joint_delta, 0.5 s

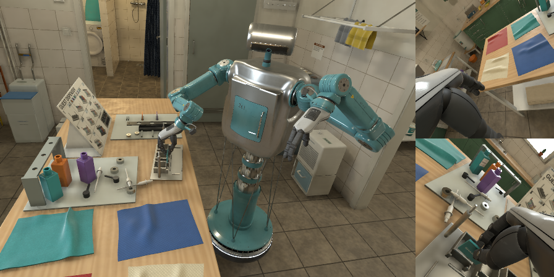R joints 68 17 -68 93 27 -111 96, 537 -115 108, 0 0 -100, 76 -64 0, 0, tips 16 38 124, 21 52 125, 5 52 125. L joints 56 77 -12 120 80 -98 33, 410 393 332, 0 0 -100, -100 0 0, 96, tips 15 12 123, 21 -106 124, 4 -106 125. Torso joints 358. Base. Camera 1119 664 740, -64 -59 -49, -71 70 8

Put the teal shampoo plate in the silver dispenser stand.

R486497490495485515506500t502516494i499489495m500494497 L499500501500501501500500 B500500500
